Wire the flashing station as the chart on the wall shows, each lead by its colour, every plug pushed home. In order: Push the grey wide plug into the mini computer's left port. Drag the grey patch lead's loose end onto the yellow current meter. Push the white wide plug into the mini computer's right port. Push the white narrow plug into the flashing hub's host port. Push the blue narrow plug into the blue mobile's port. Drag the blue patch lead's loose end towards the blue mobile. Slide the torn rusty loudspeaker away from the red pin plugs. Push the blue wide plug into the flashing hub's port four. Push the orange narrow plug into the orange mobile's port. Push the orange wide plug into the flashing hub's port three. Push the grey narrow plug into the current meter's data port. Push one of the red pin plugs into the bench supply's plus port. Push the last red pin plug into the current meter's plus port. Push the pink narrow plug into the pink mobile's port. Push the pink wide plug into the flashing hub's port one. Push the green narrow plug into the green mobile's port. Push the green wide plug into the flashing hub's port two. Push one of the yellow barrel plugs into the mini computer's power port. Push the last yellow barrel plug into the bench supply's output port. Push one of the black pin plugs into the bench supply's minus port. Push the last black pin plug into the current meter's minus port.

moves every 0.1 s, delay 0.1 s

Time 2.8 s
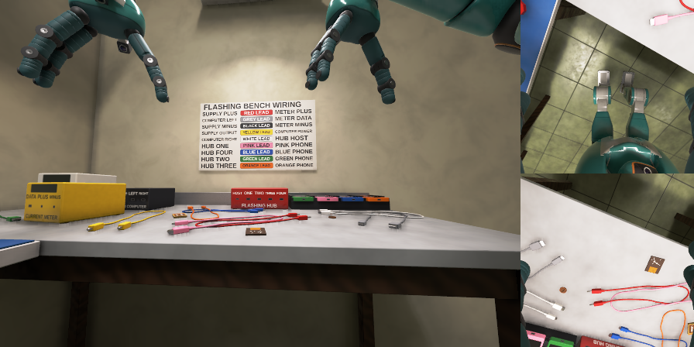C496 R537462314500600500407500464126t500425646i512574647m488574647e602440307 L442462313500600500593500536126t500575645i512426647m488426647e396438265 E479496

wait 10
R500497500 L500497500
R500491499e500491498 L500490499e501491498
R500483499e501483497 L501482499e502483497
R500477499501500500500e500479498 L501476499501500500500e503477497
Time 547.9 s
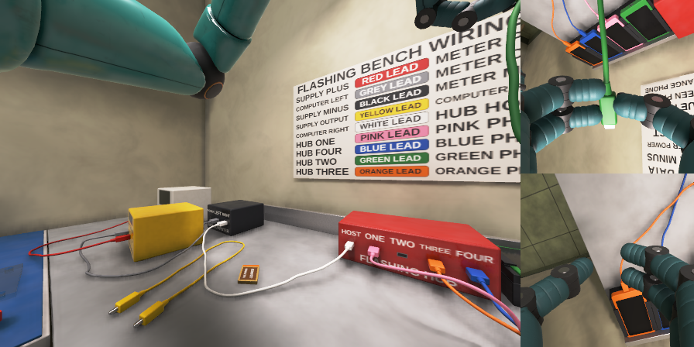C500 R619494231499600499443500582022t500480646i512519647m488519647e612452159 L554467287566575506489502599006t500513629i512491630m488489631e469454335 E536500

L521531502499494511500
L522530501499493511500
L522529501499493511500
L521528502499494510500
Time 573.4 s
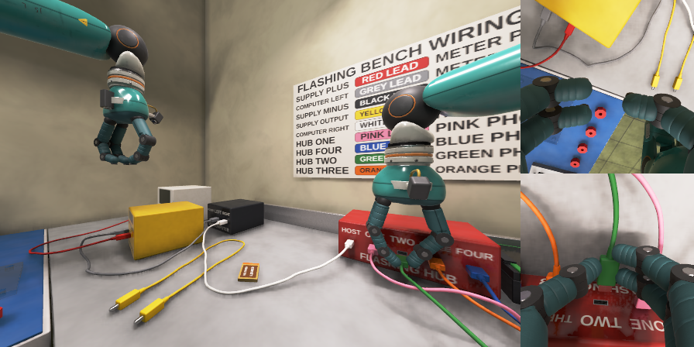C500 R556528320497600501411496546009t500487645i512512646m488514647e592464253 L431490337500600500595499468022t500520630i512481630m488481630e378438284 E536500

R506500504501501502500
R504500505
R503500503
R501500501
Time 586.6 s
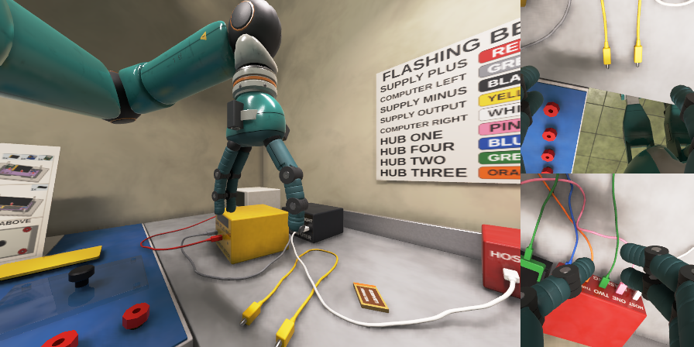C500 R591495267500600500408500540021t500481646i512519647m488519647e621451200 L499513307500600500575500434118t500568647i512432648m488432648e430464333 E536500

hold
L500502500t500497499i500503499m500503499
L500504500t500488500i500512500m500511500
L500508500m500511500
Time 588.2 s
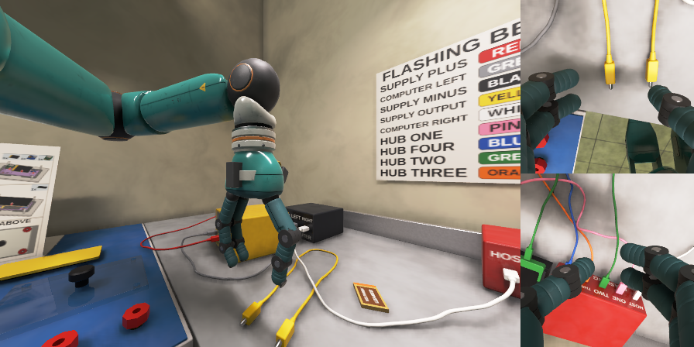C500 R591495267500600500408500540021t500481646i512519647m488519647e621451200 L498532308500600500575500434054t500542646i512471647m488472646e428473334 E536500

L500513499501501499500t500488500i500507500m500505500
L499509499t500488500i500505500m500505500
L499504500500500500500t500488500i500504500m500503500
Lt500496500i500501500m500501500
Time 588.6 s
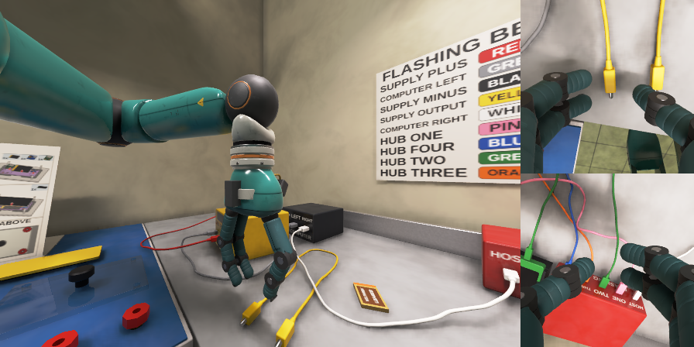C500 R591495267500600500408500540021t500481646i512519647m488519647e621451200 L498536307501600500575500433029t500527646i512480647m488481647e428476334 E536500

L500501501t500496499i500505499m500505499
Lt500496500i500501500m500501500
L500500500t500496499i500502499m500502499
Lt500491497i500505498m500505498
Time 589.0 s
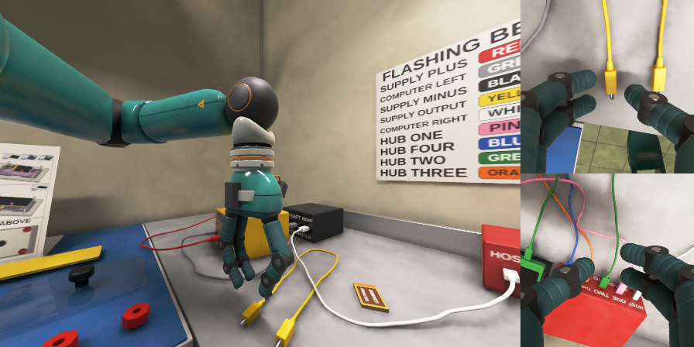C500 R591495267500600500408500540021t500481646i512519647m488519647e621451200 L498537308500600500575500433021t500522645i512483646m488483646e428476334 E536500

Lt500499500i500501500m500500501
L501502500t500496499i500503500m500503500e501497501
L501507500t500501501i500497501m500497501
L501511499t500500501
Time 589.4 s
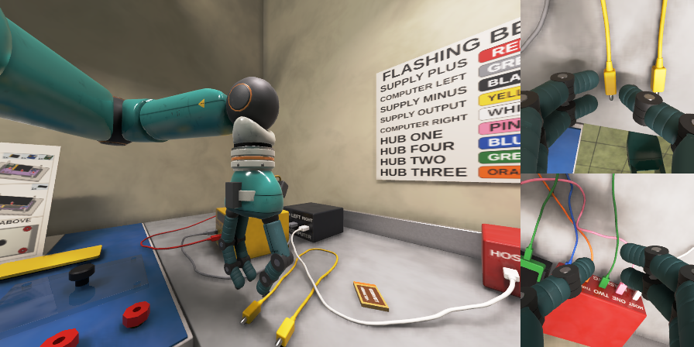C500 R591495267500600500408500540021t500481646i512519647m488519647e621451201 L498537308500600500575500433016t500518644i512485646m488485646e428475334 E536500

L501513499500499500500
L501513499
L501509500
L501506501
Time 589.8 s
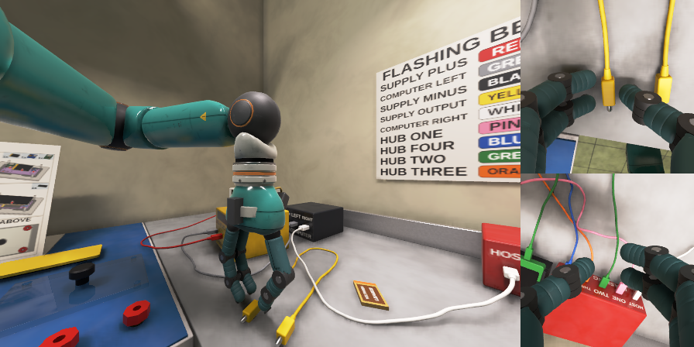C500 R591495267500600500408500540021t500481646i512519647m488519647e621451201 L499542307500600500575500434019t500519645i512483646m488483646e429478334 E536500

L501505501
L501504500
L500503500
L500502500
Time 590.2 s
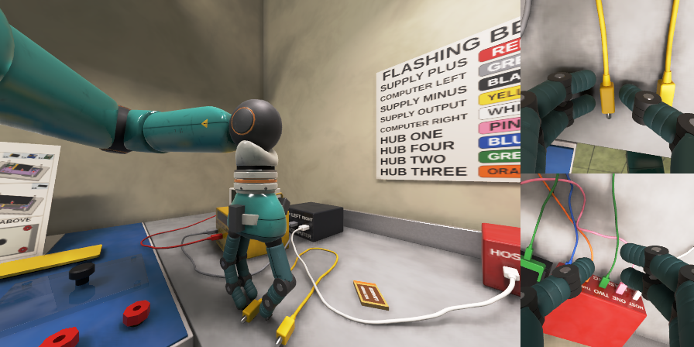C500 R591495267500600500408500540021t500481646i512519647m488519647e621451201 L499544308500600500575500434019t500519645i512483646m488483646e430479334 E536500

hold
hold
L499501500
hold
L499501499
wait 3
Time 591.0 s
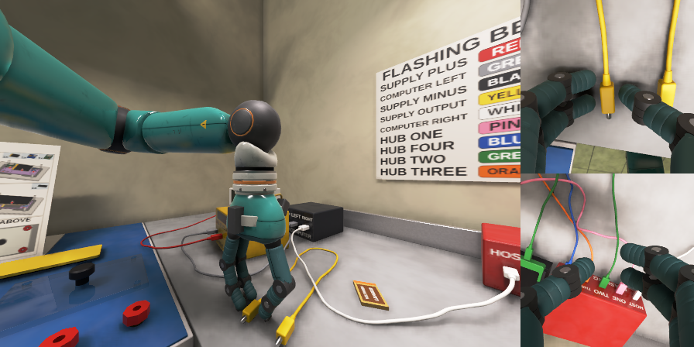C500 R591495267500600500408500540021t500481646i512519647m488519647e621451201 L499544307500600500575500434018t500518645i512483646m488483646e429480334 E536500

Lt500496500i500504500m500504500
hold
Lt500495500i500504500m500504500
Lt500495500i500504500m500504500
Lt500495500i500504500m500504500
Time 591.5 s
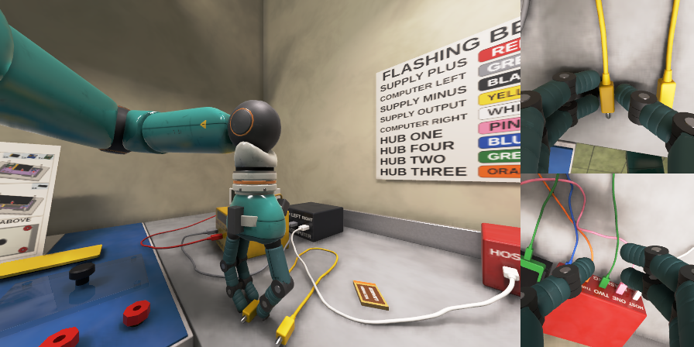C500 R591495267500600500408500540021t500481646i512519647m488519647e621451201 L499544307500600500575500434011t500515645i512486646m488486646e429480334 E536500

Lt500495500i500504500m500504500
Lt500498499i500501499m500501499
Lt500493497i500504498m500504498
Lt500489494i500508496m500508496
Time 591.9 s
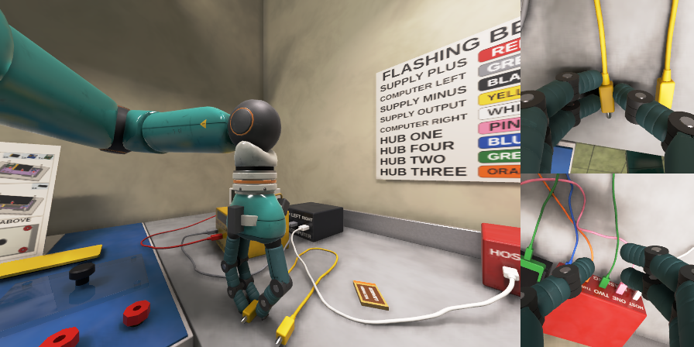C500 R591495267500600500408500540021t500481646i512519647m488519647e621451201 L499544307501600500575500434008t500513646i512488647m488488647e429479334 E536500

Lt500487494i500509496m500509496
Li500509497
L500499500i500509497m500509497
L500496500
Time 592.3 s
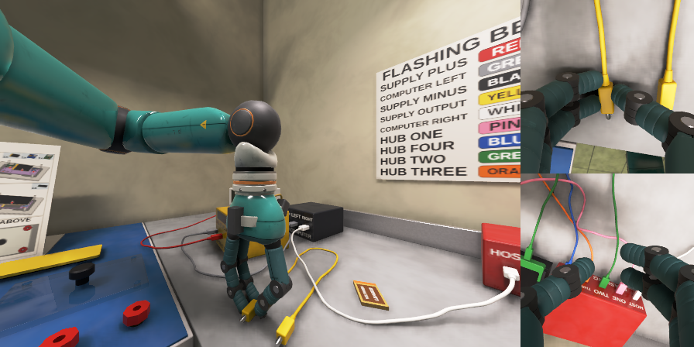C500 R591495267500600500408500540021t500481646i512519647m488519647e621451201 L499544307500600500575500434006t500511645i512489646m488488646e430480334 E536500

L500494500
L499492500
L499491500
L499491500
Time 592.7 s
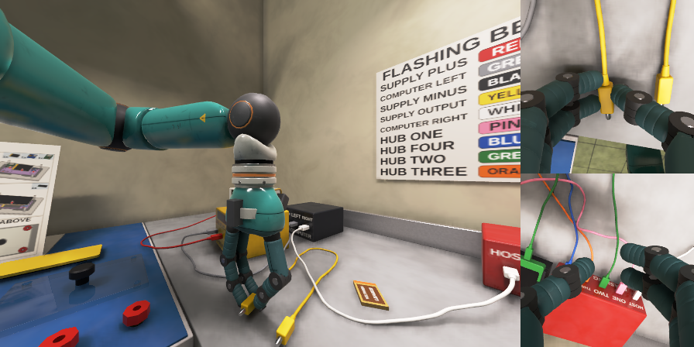C500 R591495267500600500408500540021t500481646i512519647m488519647e621451201 L499541307500600500575500434005t500511645i512489646m488488646e429478334 E536500

L499493500
hold
hold
hold
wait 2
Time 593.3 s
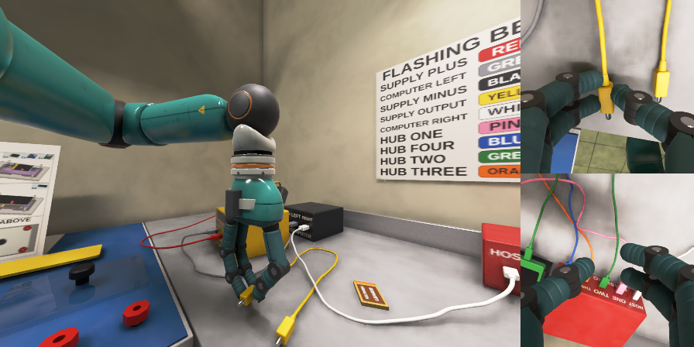C500 R591495267500600500408500540021t500481646i512519647m488519647e621451201 L498539307500600500575500434005t500511645i512489646m488488646e429477334 E536500

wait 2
L500492501499498500500
L499482503499496500500
L499472504499494501500
L499466504498492502500
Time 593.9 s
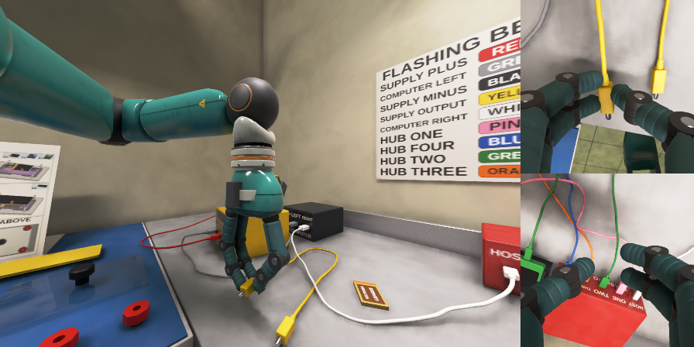C500 R591495267500600500408500540021t500481646i512519647m488519647e621451201 L498535308500600499577499436005t500511645i512489646m488488646e428475334 E536500

L498463505498491501500
L497464505498492501500
L497465505498490502500
L497467506497489502500e496483497
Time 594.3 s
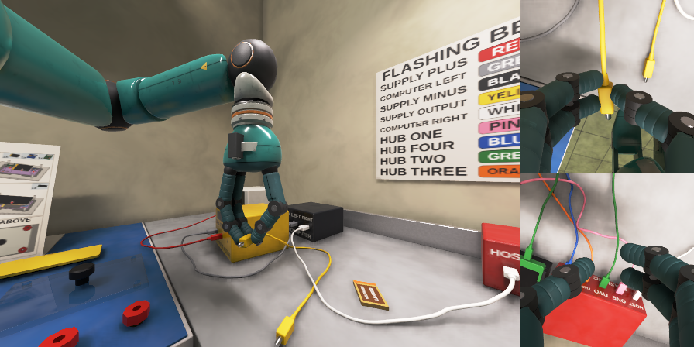C500 R591495267500600500408500540021t500481646i512519647m488519647e621451201 L497520310499600497584499447005t500511645i512489646m488488646e427467333 E536500

L496470508496487501500
L496472510494484501500
L497473510494483501500
L498473510494483501500
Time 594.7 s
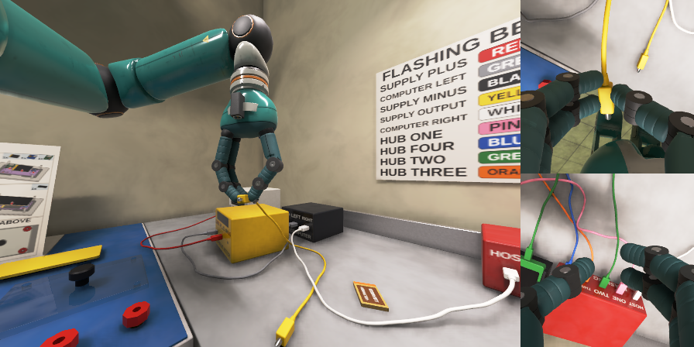C500 R591495267500600500408500540021t500481646i512519647m488519647e621451201 L495506313498599490594498465005t500511645i512489646m488488646e424461331 E536500

L497473510494483501500
L496473510494483501500
L496473509494483501500
L496472508494483501500
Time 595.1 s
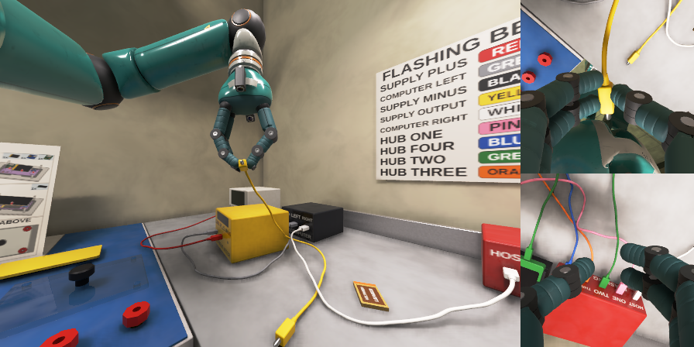C500 R591495267500600500408500540021t500481646i512519647m488519647e621451201 L494494317501598481600497490005t500511645i512489646m488488646e422458330 E536500

L495472508494483501500
L494473508494483501500
L496475508494484500500
L498477507495484498500
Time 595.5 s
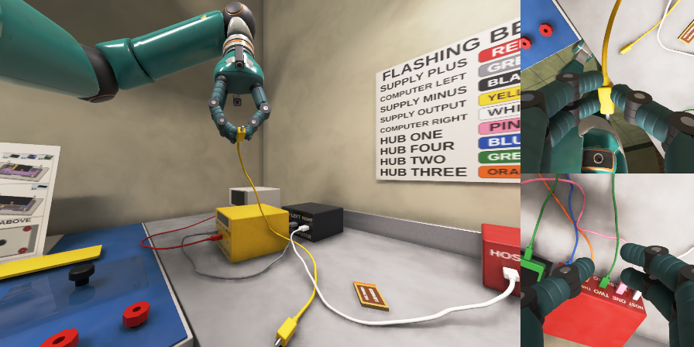C500 R591495267500600500408500540021t500481646i512519647m488519647e621451201 L492482320506596472599499517005t500511645i512489646m488488646e420455328 E536500

L499478507495483497500
L499479506495483496500
L500480506495484495500
L500481506496484495500
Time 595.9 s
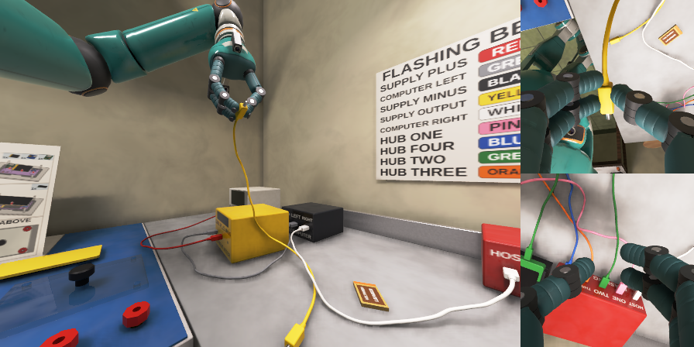C500 R591495267500600500408500540021t500481646i512519647m488519647e621451201 L492472323518593468591497541005t500511645i512489646m488488646e417453326 E536500

L499481507496483496500
L499480507495483496500
L500481507495483495500
L500481507495484495500
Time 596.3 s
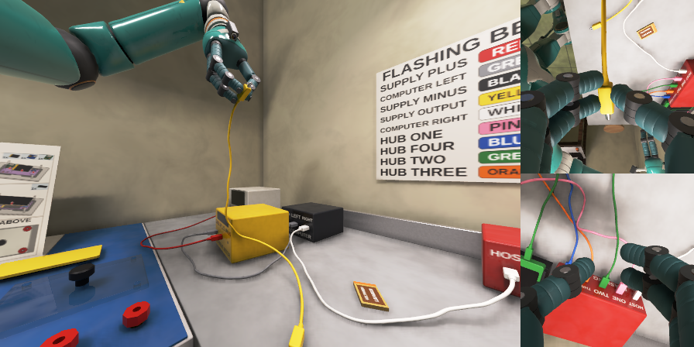C500 R591495267500600500408500540021t500481646i512519647m488519647e621451201 L492462326534588468575495566005t500511645i512489646m488488646e413451323 E536500

L499480506495484495500
L499480506496483495500
L499480506496483496500
L499480506495483496500
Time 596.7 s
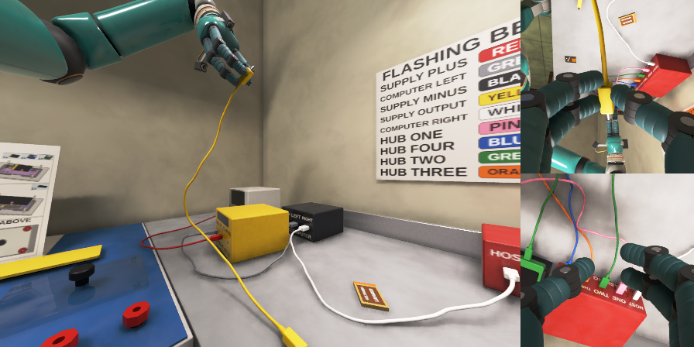C500 R591495267500600500408500540021t500481646i512519647m488519647e621451201 L492455329547584472559495581005t500511645i512489646m488488646e410450321 E536500

L500481506495483495500
L499482506496484495500
L499485505496487496500
L499490503497491497500
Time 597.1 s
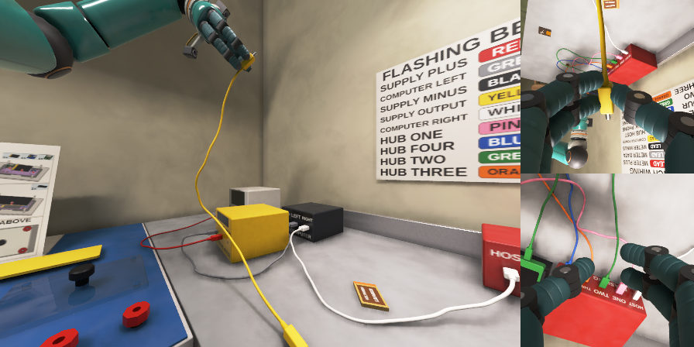C500 R591495267500600500408500540021t500481646i512519647m488519647e621451201 L492445332560578480534498594005t500511645i512489646m488488646e406448318 E536500

L500495502499496499500
L500498501500499500500
L500500500
hold
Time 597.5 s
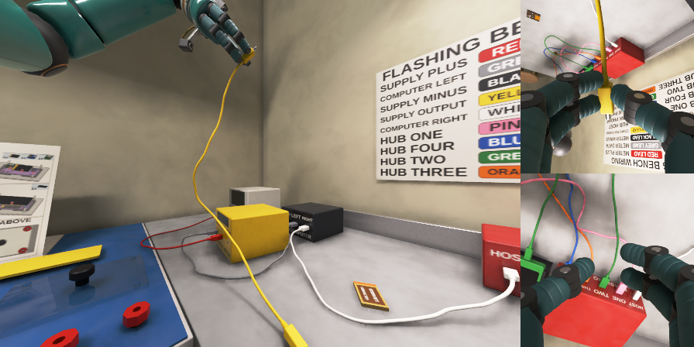C500 R591495267500600500408500540021t500481646i512519647m488519647e621451201 L492443333562576482528499596005t500511645i512489646m488488646e406448318 E536500

hold
hold
hold
hold
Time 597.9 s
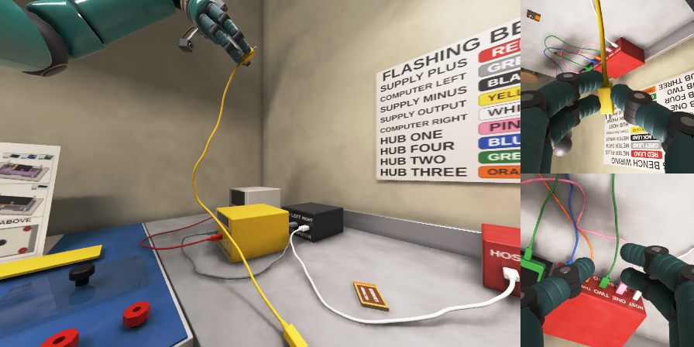C500 R591495267500600500408500540021t500481646i512519647m488519647e621451201 L492443333562576482528499596005t500511645i512489646m488488646e406448318 E536500

hold
hold
hold
hold
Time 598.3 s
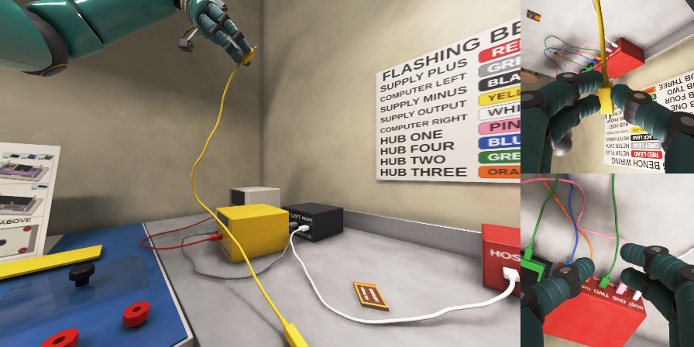C500 R591495267500600500408500540021t500481646i512519647m488519647e621451201 L492443333562576482528499596005t500511645i512489646m488488646e406448318 E536500

L507507503500497503500
L515516506501495505500
L522524510501493508500e513499508
L525529512501491510500
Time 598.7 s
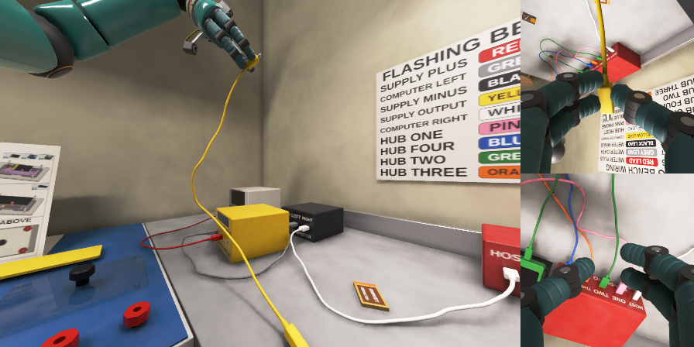C500 R591495267500600500408500540021t500481646i512519647m488519647e621451201 L495447334559579485524500597005t500511645i512489646m488488646e408448319 E536500

L526531512501491510500
L526533512501491510500
L524533512501491510500
L523532513502491510500
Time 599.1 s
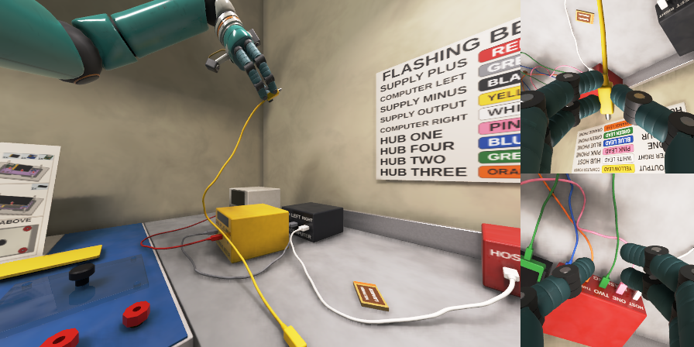C500 R591495267500600500408500540021t500481646i512519647m488519647e621451201 L506460340548587493511502599005t500511645i512489646m488488646e417449325 E536500

L523532514502490510500
L523531515501490510500
L518529517500491509500
L511527518500491508500e521502506
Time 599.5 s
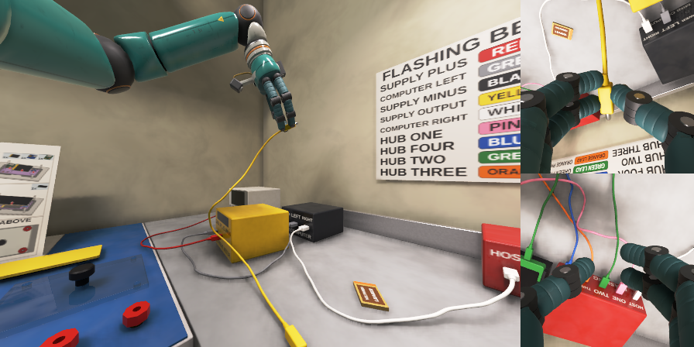C500 R591495267500600500408500540021t500481646i512519647m488519647e621451201 L517476347533594501495501600005t500511644i512489646m488488646e432451331 E536500

L506525520500491508500
L504523521499491507500
L504524521498490507500
L504524521499490507500
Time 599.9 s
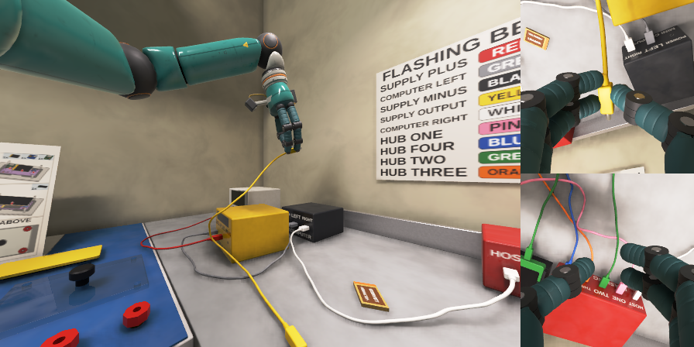C500 R591495267500600500408500540021t500481646i512519647m488519647e621451201 L519486355522597503483501599005t500511644i512489646m488488646e438453333 E536500

L504524521499491507500
L503524521499491507500
L502524520499491507500
L501524519498492506500
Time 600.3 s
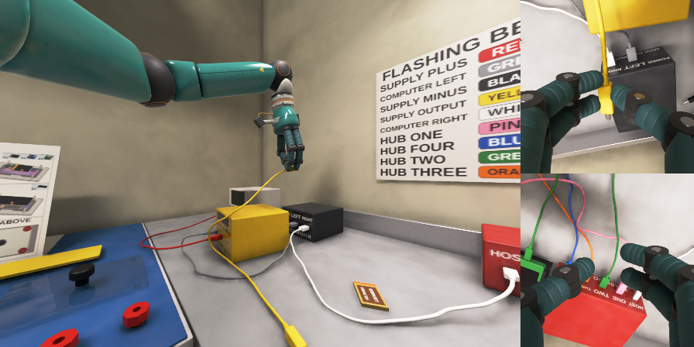C500 R591495267500600500408500540021t500481646i512519647m488519647e621451201 L521497364511599503469501595005t500511644i512489646m488488646e447456334 E536500

L497521518498494504500
L492517516498496502500
L490515515498496501500
L491515515498497501500
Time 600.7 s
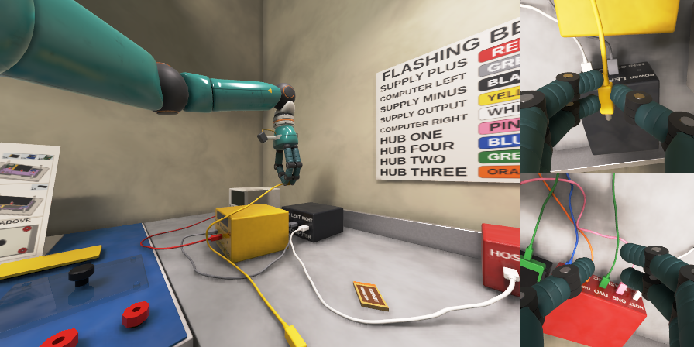C500 R591495267500600500408500540021t500481646i512519647m488519647e621451201 L519506372504600500460502592005t500511644i512489646m488488646e452460335 E536500

L491514515498497501500
L491513516498497501500
L492514514498498501500
L494516510498499501500
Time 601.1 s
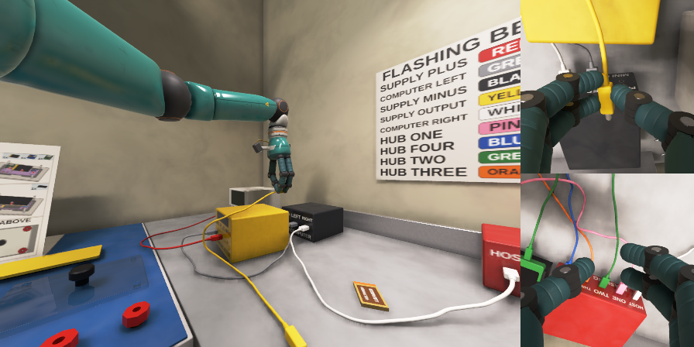C500 R591495267500600500408500540021t500481646i512519647m488519647e621451201 L515512379503600497455504589005t500511644i512489646m488488646e454463336 E536500

L497517505499499500500
L499518502
L499518500
L500516500
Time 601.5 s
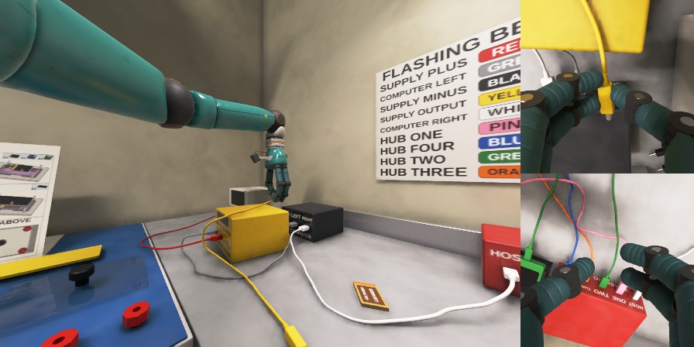C500 R591495267500600500408500540021t500481646i512519647m488519647e621451201 L513520381502600495454506589005t500511644i512489646m488488646e455467336 E536500

L499513501
L499511501
L499507500
hold
